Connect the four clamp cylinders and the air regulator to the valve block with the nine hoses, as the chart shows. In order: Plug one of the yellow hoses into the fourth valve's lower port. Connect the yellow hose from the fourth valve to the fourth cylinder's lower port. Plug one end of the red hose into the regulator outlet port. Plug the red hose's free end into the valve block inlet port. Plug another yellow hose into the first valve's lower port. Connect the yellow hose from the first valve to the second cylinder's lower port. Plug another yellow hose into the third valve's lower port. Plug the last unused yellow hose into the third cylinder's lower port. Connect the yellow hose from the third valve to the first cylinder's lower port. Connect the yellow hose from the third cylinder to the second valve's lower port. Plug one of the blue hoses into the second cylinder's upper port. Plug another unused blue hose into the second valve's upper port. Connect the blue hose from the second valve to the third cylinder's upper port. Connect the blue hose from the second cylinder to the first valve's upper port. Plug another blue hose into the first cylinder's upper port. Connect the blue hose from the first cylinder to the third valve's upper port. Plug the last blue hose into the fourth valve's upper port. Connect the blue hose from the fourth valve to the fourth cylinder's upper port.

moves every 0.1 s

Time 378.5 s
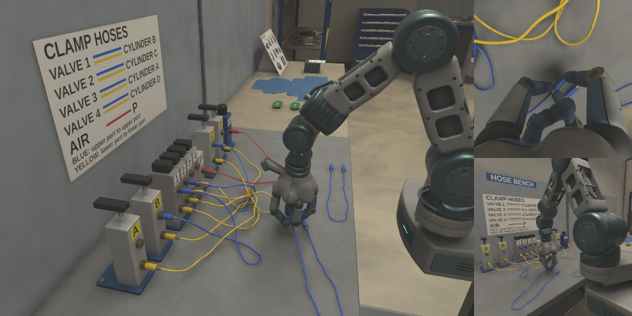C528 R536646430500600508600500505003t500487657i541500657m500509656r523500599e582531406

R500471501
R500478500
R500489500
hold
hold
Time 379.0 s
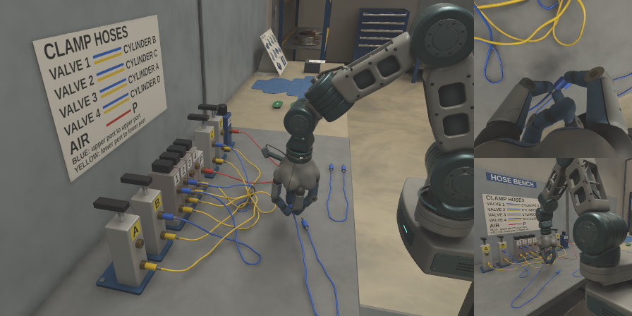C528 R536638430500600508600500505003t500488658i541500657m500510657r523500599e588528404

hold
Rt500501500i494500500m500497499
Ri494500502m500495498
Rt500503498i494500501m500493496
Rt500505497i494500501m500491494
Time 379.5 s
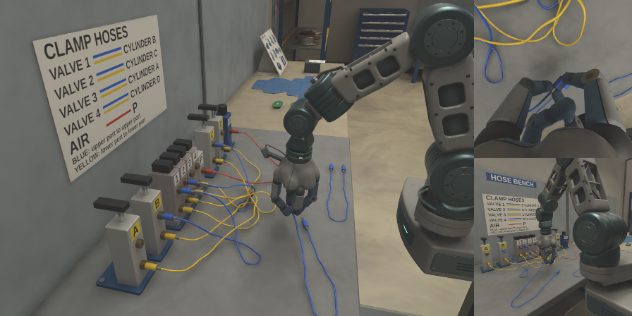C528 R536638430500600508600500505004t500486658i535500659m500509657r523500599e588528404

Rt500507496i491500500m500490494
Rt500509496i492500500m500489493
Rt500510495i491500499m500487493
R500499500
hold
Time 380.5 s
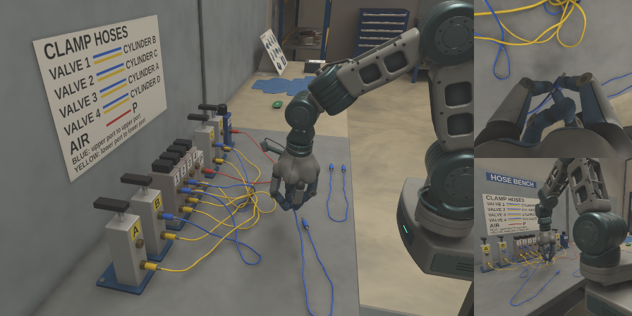C528 R534632428496600509600503509003t500487658i525500659m500509657r523500599e591527402

R467474471504479510500
R459479463506473512500
R457483462507472513500
R457486462509472514500
R456488461511472514500
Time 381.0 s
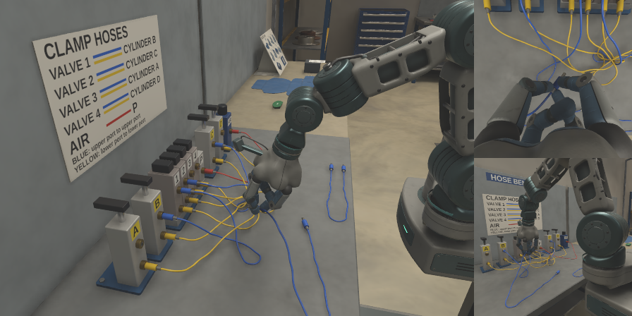C528 R511622410469594513581519556003t500487658i525500659m500509657r523500599e595526395

R455490461513472514500
R455492461515473514500
R455495461516474514500
R454498461518475513500
R452503464519477512500e475518477
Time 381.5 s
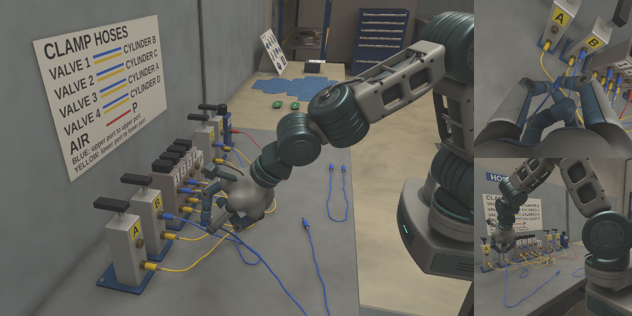C528 R487619389442580517541511590003t500487658i525500659m500509657r523500599e587530387

R452508470517480511500
R459515482512487508500
R467519496506494505500
R477518503502498503500
R487513504
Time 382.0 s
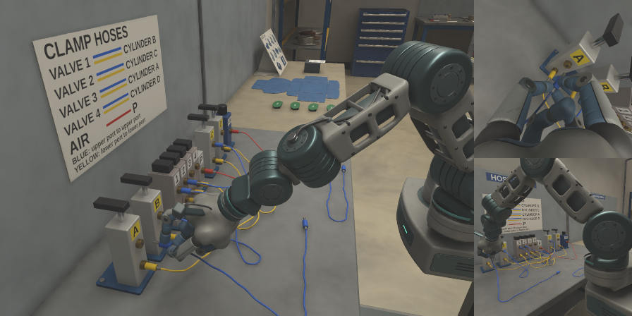C528 R469626383432571518525500597003t500487658i525500659m500509657r523500599e573540381

R494507503
hold
hold
hold
hold
R496500502500499496500
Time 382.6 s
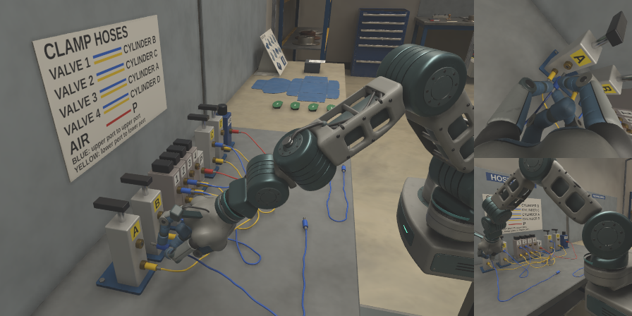C528 R468627383432571518525500597003t500487658i525500659m500509657r523500599e571541381

R491499503499498493500
R490499504498498493500
R494500502499498495500
hold
hold
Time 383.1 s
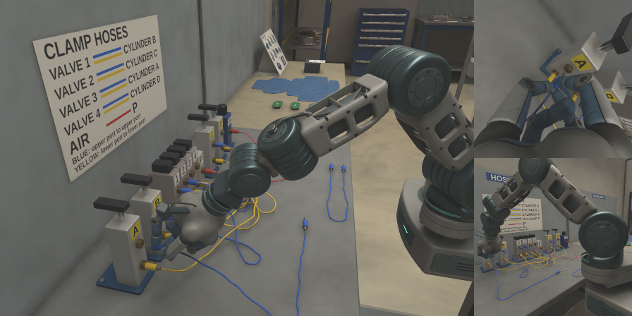C528 R465627384438577515522499597003t500487658i525500659m500509657r523500599e567542384

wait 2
R499499501499500500500
R497499501
R496499502499501500500
R496500500
R497500500
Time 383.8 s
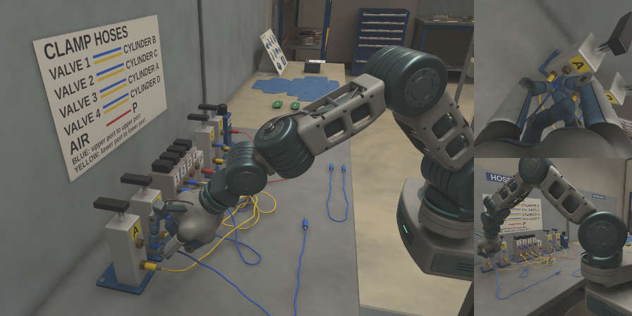C528 R463627385438577514523501597003t500487658i525500659m500509657r523500599e566542384

R497500501
R497499502
R497500501
R498500501
hold
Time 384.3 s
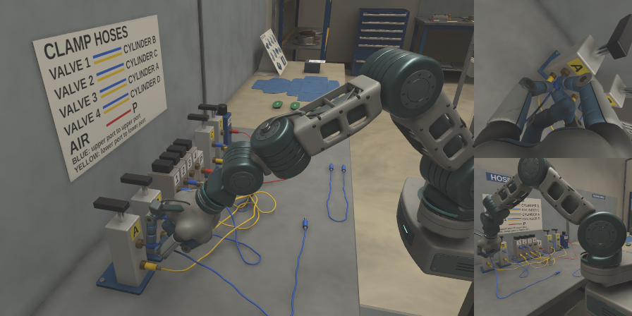C528 R462627385438577514523500597003t500487658i525500659m500509657r523500599e565543384

hold
hold
hold
R499500500
R497500501
R496500501
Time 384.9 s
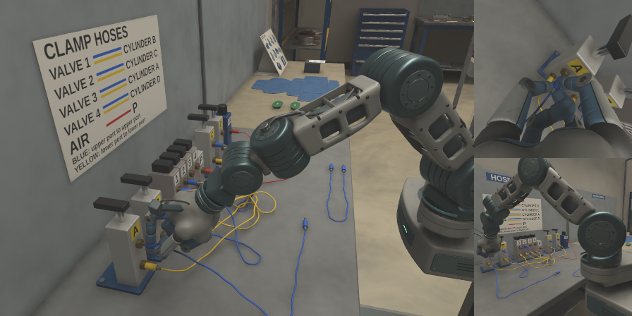C528 R462627385438577514523500597002t500487658i525500658m500509657r523500599e564543385

R496500502
R496499502
R495499502t500501500i499500499m500497499
Rt500502500i499500498m500496499
Rt500503500i500500498m500494498
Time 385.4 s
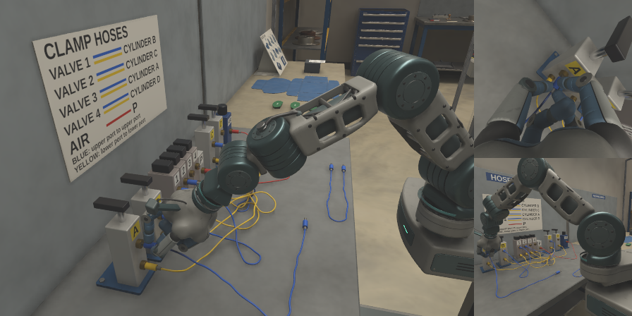C528 R460627386438577514523500597004t500487658i524500658m500510657r523500599e564544385

Rt500505498i500500498m500492496
Rt500507496i501500500m500490494
Rt500508495i500500501m500489494
Rt500513494m500489493
Rt500516494m500488493
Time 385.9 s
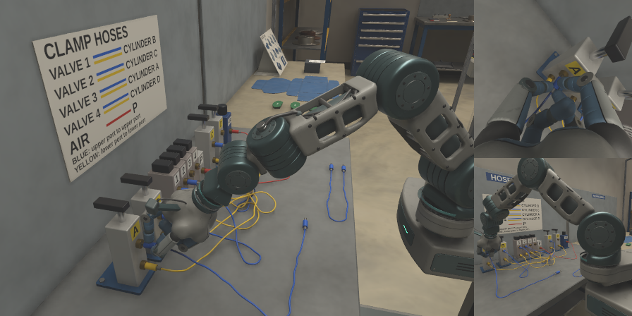C528 R460627386438577514523500597003t500488658i524500657m500509657r523500599e563544385

Rm500486492
Rt500517492m500486492
Rm500486492
Rt500516490
hold
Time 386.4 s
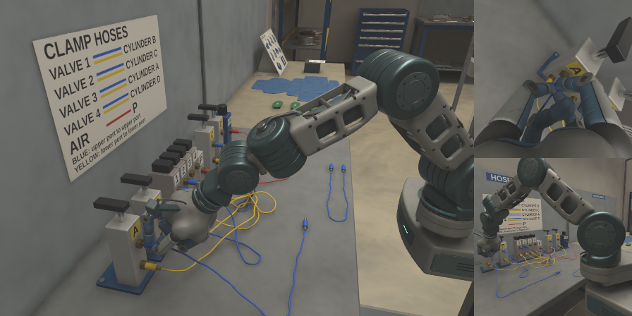C528 R460627385438577514523500597002t500492658i524500657m500513658r523500599e564544385

hold
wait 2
R497500502
R495500502
R494499502
R492499503500500501500
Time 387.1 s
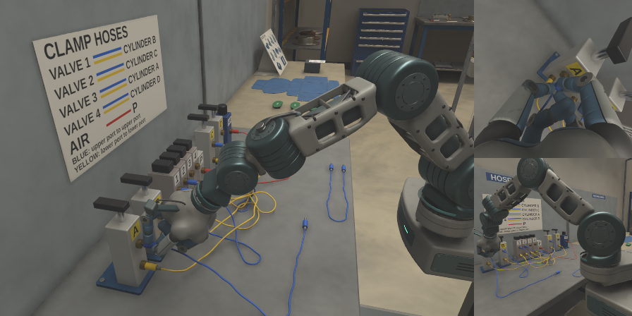C528 R460627385439578514523500597002t500493657i524500657m500514658r523500599e563544385

R491499504
R490499504t500497500
R489499505t500495501
R489499505t500495501
R491499503t500501500
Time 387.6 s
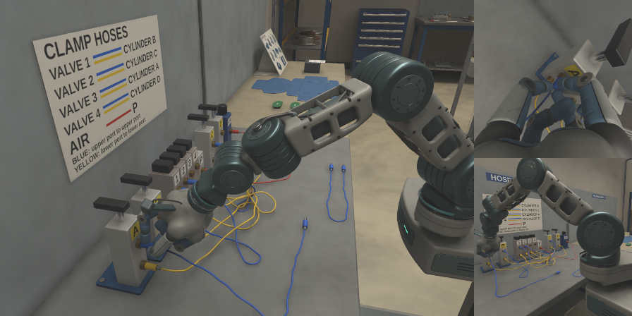C528 R458627386439578514523500597003t500486659i524500657m500508656r523500599e562545385

Rt500506498
Rt500510497
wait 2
R491499503
Rt500505497
Rt500507496
R494499503t500509495i500500501
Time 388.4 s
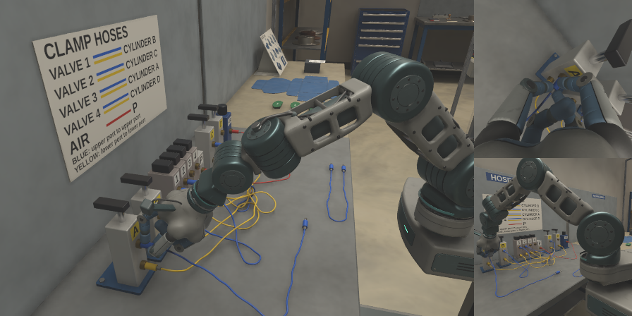C528 R458627386439578514523500597003t500488659i524500657m500509656r523500599e561545385

R497499501t500512494
R501499501t500514493
R503499500t500516491
R504499500
Rt500503499i499500499m500488494
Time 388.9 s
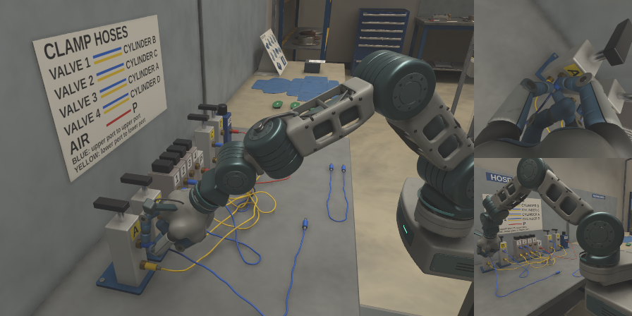C528 R459627386438577514523501597002t500489658i525500658m500511657r523500599e563544385

Rt500504498i499500498m500489494
R503500499t500506498i499500499m500490495
Rt500509496m500491495
Rt500498497m500506500
Rt500491499m500506500
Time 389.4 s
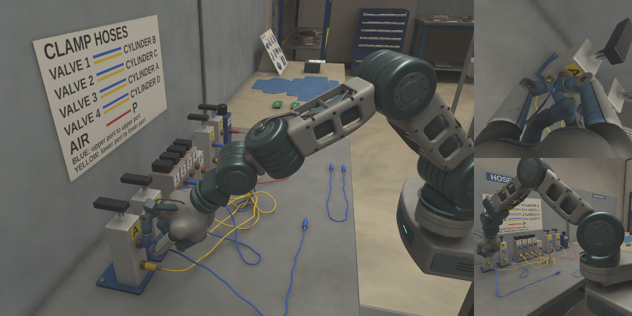C528 R459627386438577514523501597007t500487657i524500657m500513657r523500599e563544385

R502500500t500491498m500506500
Rt500490501m500506500
Rt500498500m500504500
Rt500502500m500501500
Rt500504500
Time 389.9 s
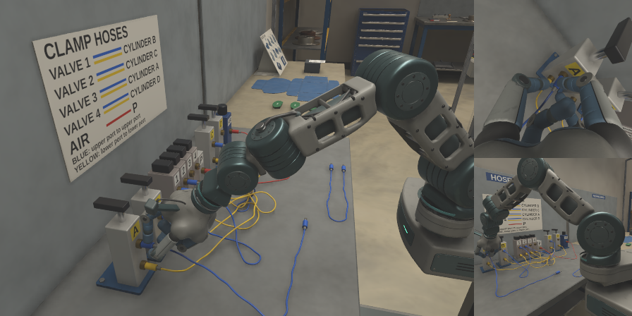C528 R460627386438577514523501597020t500479657i524500657m500519657r523500599e563544385

hold
Rt500502500
Rt500501500
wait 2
R508489498
R518480498499502499500
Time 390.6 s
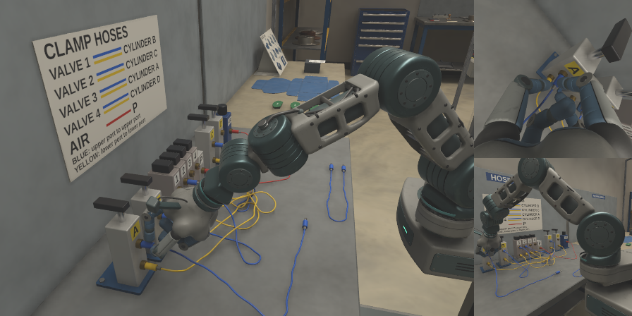C528 R462624385438577514523501597017t500482657i524500657m500518657r523500599e564543385

R535476506493508497500
R547481517488516494500
R553488526484522492500
R554496530483525491500
R553502532483527490500
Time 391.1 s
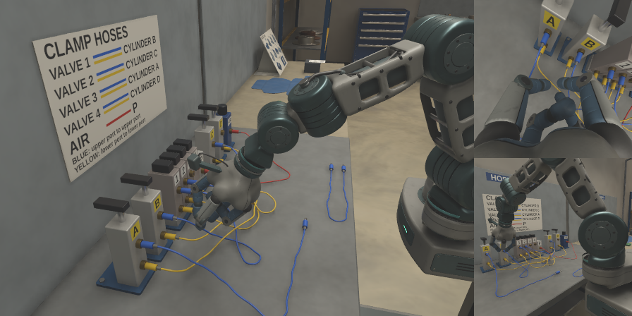C528 R487618396451586513555519582017t500482657i524500657m500518657r523500599e582531390

R553504533484529489500
R553506533486530488500
R553509534487530488500
R552511534489530489500
R552513533490531489500
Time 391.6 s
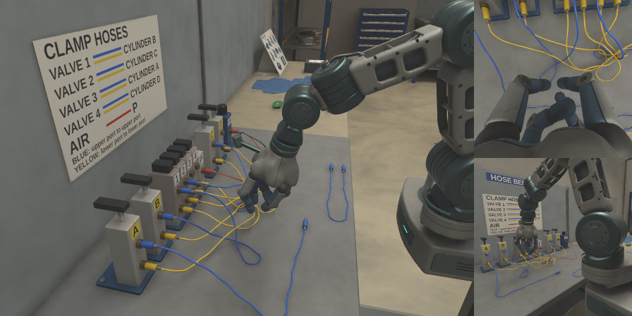C528 R515622413475596511591520537017t500482657i524500657m500518657r523500599e594526396

R552515532492531489500
R551518533493531488500
R550521532495530488500
R547525529497528489500
R535528522498521492500
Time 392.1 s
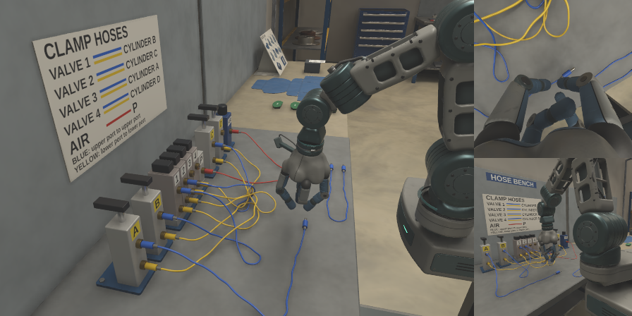C528 R542633428498600508599503484017t500482657i524500657m500518657r523500599e597525400

R521529513499513495500
R509525506500506497500
R503518502
R501510500
hold
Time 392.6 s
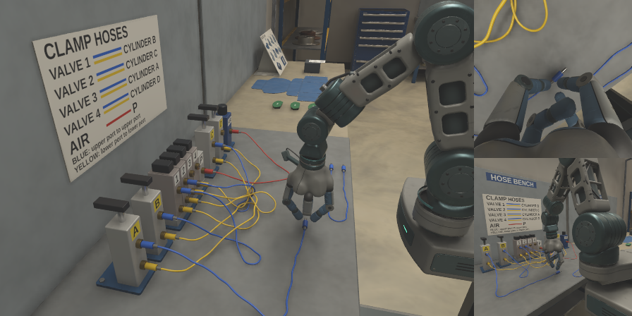C528 R545643431502600507597500476017t500482657i524500657m500518657r523500599e590527404

hold
hold
Ri507500499
hold
Ri507500499
Ri510500500
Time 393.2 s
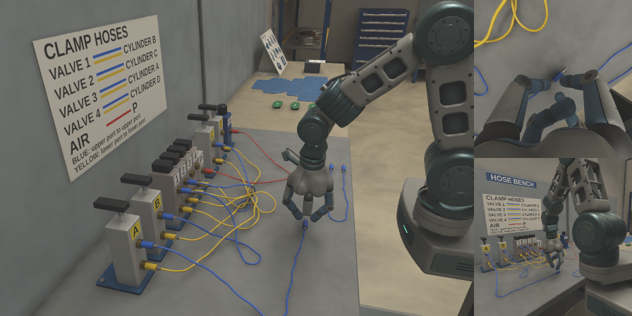C528 R545643431502600508597500476017t500482657i531500656m500518657r523500599e590527404

Ri511500501
hold
hold
hold
hold
R499505501500501500500e497503500
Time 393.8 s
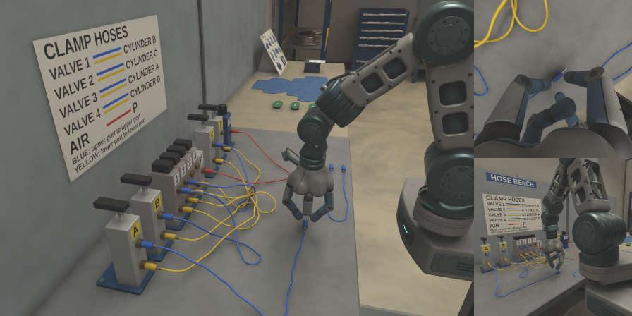C528 R545643431502600508597500476017t500482657i541500657m500518657r523500599e590527404

R499511501e493506501
R499515501501501500500
R499516501
R499514501
R500510500
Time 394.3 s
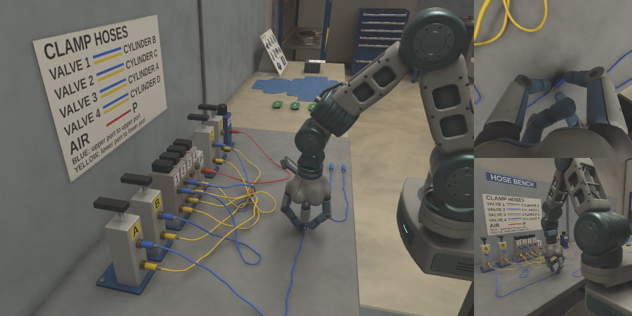C528 R545650431502600508597500475017t500482657i541500657m500518657r523500599e585530406

R501505500
R500503500
hold
Ri501500501
hold
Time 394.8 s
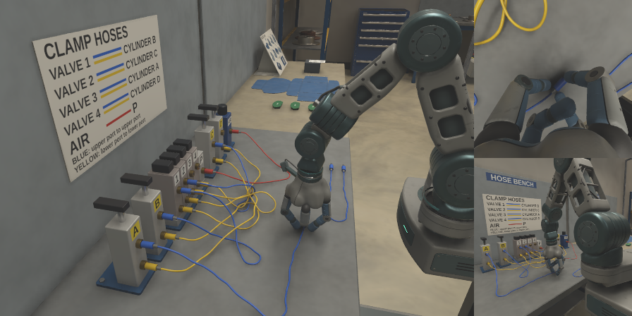C528 R545652431502600509597500475017t500482657i541500657m500518657r523500599e584530406

hold
Rt500507500i501500501m500494500
hold
Rm500494500
Ri500500501m500493499
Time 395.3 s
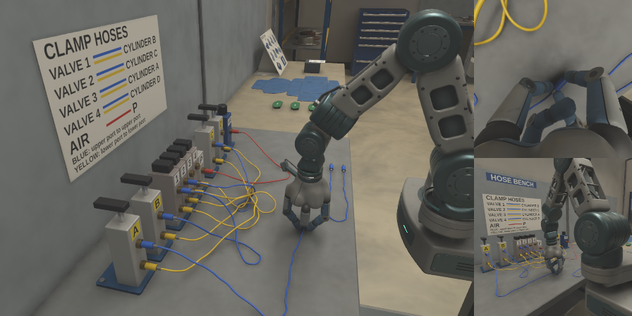C528 R545652431502600509597500475006t500488658i542500658m500513658r523500599e584530406

Rm500493499
Rt500502500i499500500m500493499
Ri498500499m500491497
Rt500504498i498500498m500489494
Rt500506497i497500498m500488494
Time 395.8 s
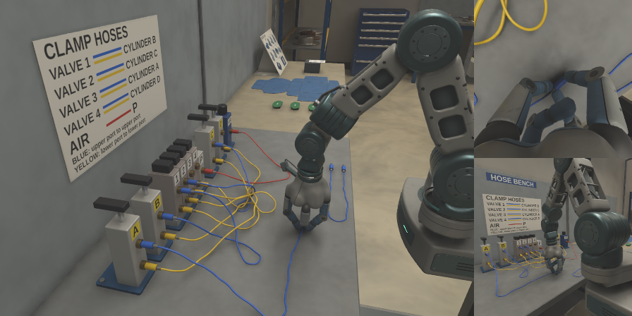C528 R545652431502600509597500475003t500487659i542500657m500509658r523500599e584530406

Rt500507496i496500498m500489494
hold
hold
R500500500t500502498i502500502m500497497
R500499500t500504498i500500502m500498497
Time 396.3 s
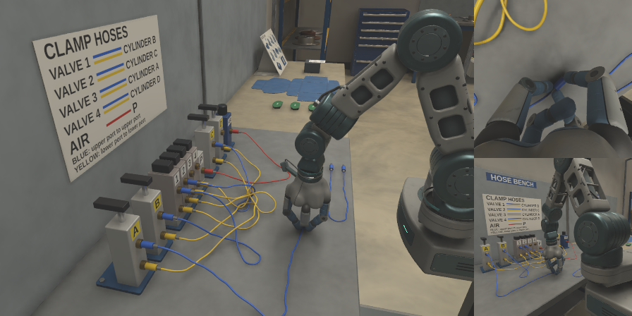C528 R545652431502600509597500475004t500487658i541500657m500510658r523500599e584530406

R500496500t500505498i499500502
R500492500t500506498i500500502m500494496
R500480500t500506498i501500500m500490494
R500470500t500506498m500488494
R500471500
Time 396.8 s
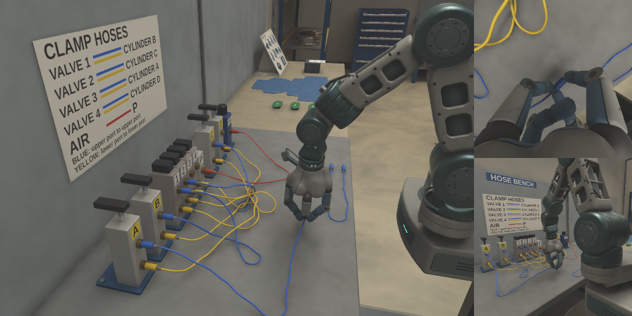C528 R545642431502600509597501475003t500488658i541500658m500511657r523500599e589528404

R500479500
R499489501
hold
R500500500
hold
hold
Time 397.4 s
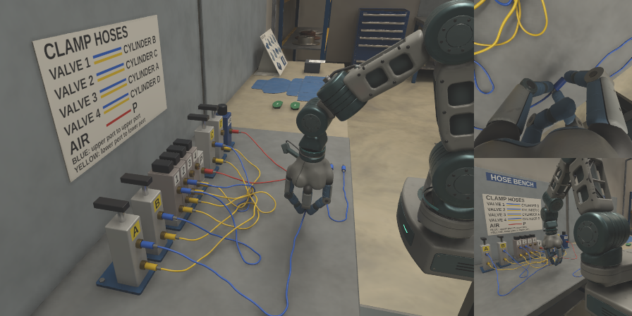C528 R545638431502600508597500475003t500488658i541500658m500510657r523500599e593526402

Rt500500498i493500501m500494498
Rm500492498
Ri493500501
Rt500504498i492500501m500490496
Rt500507497i492500500m500489494
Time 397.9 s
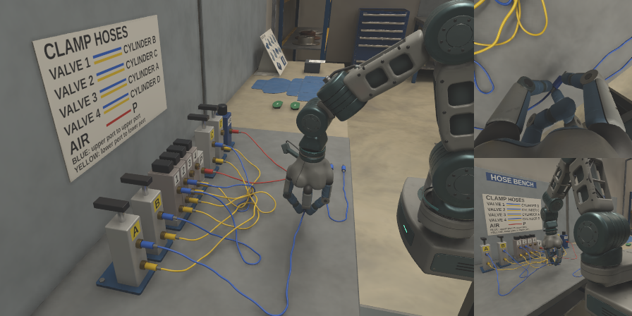C528 R545638431502600508597500475004t500485658i534500659m500508658r523500599e593526402

Rt500510497i491500499m500491495
hold
hold
hold
hold
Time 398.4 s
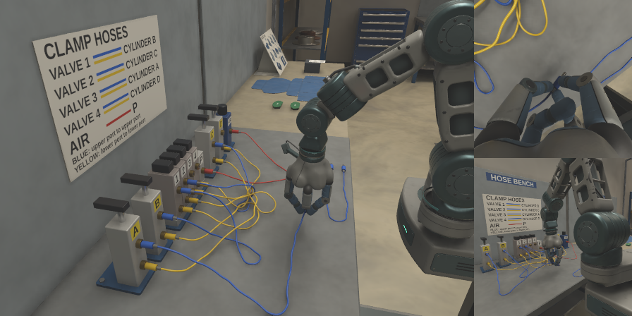C528 R545638431502600508597500475003t500488658i527500659m500510658r523500599e593526402

R494493503500494502500
R487486507501487505500
R478481511503478509500
R472480514505471512500
R468479516507467513500
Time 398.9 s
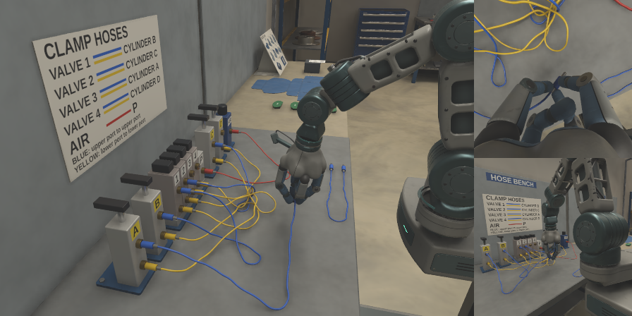C528 R536631435488599511599512504003t500488658i526500659m500510658r523500599e596525402

R467480516509467512500
R467482516511468512500
R467484516512469512500
R467486516514469512500
R467489516516470512500
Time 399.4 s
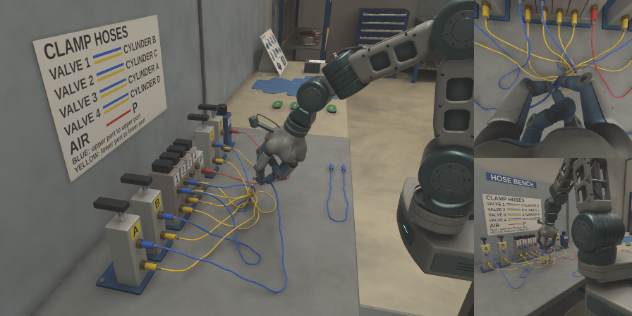C528 R518622444460590515575524561003t500488658i526500659m500510658r523500599e597525404

R467492515518471512500
R466495516520472512500
R462500517521474511500
R459506517520477510500
R463514514514484507500
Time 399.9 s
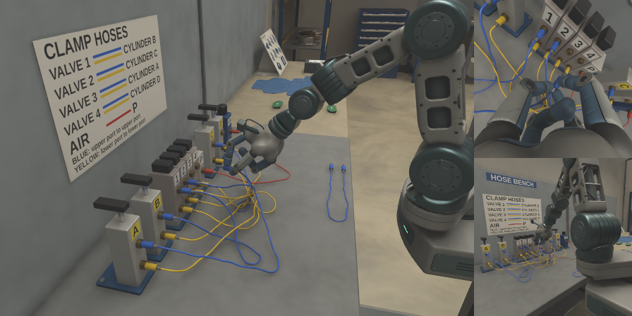C528 R498620452436575518533505594003t500488658i526500659m500510658r523500599e588527412

R471519510507492504500e473513518
R480517506e479513512
R488513502
R494507501500500501500
hold
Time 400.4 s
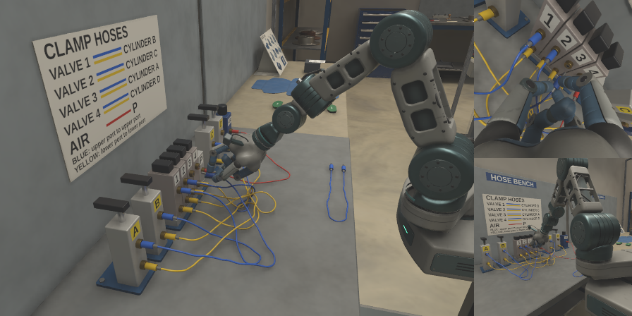C528 R488627456432571518526500597003t500488658i526500659m500510658r523500599e578532418

hold
hold
hold
R495500501499500494500
R490499502498499489500
